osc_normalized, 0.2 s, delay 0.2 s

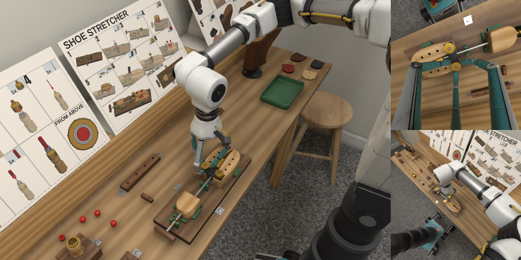R 423 -21 69, 0 0 -100, 80 59 0, 32, tips 0 -22 199, 19 11 199, -19 11 199. Base. Camera 125 551 835, 36 -62 -69, -87 -50 0

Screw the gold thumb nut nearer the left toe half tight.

[0.000, -0.003, -0.002, 0.000, 0.000, 0.000, 0.64, 0.000, 0.000, 0.000, 0.000, 0.000, 0.000, 0.000, 0.000, 0.000, 0.000, 0.000, 0.000]
